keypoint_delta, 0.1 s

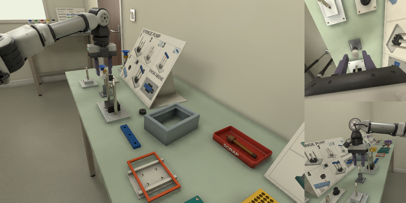R -206 285 793, 0 100 0, 88 0 48, 42. Base. Camera 397, 2 48 88, 100 -3 0

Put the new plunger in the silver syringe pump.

R501512500500500499500500499 B500500500
